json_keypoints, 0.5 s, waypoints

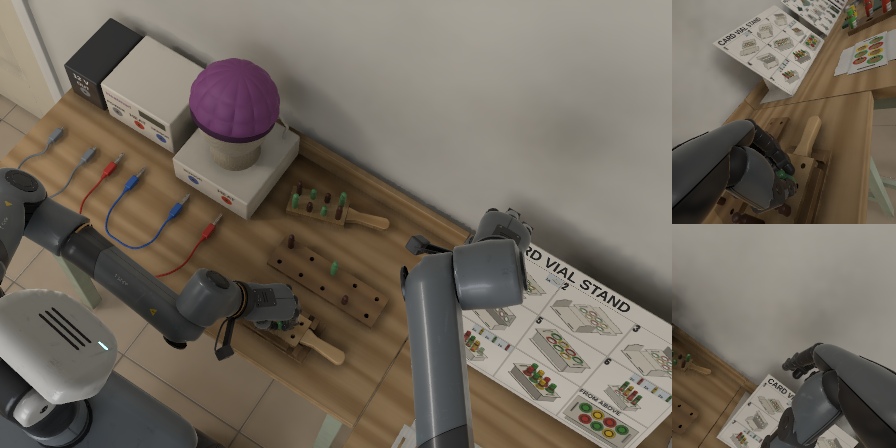R 520 -312 467, 0 0 -100, 100 0 0, 96, tips 17 -13 122, 29 106 123, 6 107 125, -18 107 121. L 403 -79 54, 4 -8 -100, -74 66 -8, 2, tips 17 -37 123, 24 -56 125, 6 -54 124, -14 -42 57. Camera 34 -280 1439, 39 14 -91, 53 -85 9
{"right": {"points": [520.1, -312.0, 586.7, 462.1, -312.0, 466.8, 578.1, -312.0, 466.7], "thumb": [16.8, -12.6, 122.0], "index": [29.1, 106.0, 123.5], "middle": [5.6, 106.9, 124.6], "ring": [-18.0, 106.8, 121.1]}, "left": {"points": [398.5, -69.6, 173.4, 395.3, -71.6, 53.0, 411.5, -86.1, 54.8], "thumb": [16.8, -36.7, 122.7], "index": [24.3, -56.3, 124.7], "middle": [5.6, -53.8, 123.9], "ring": [-13.5, -42.5, 56.6]}}

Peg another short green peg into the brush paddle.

{"right": {"points": [520.1, -311.7, 586.8, 462.1, -311.7, 466.9, 578.1, -311.7, 466.8]}, "left": {"points": [399.1, -67.3, 165.7, 396.6, -72.2, 45.4, 411.5, -85.4, 47.3], "thumb": [19.8, -59.1, 113.1], "index": [23.3, -42.3, 118.9], "middle": [5.6, -43.8, 118.8], "ring": [-13.4, -42.5, 56.5]}}
